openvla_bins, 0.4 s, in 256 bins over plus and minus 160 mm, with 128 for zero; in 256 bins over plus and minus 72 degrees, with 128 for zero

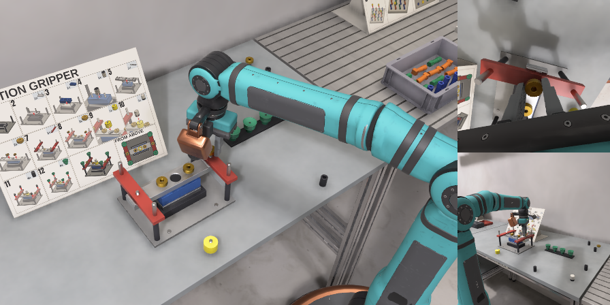R -44 -10 1271, -5 70 71, 91 33 -26, 27. Base. Camera 1031, 4 -70 -72

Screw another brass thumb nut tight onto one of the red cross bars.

128 132 132 128 128 128 34 128 128 128
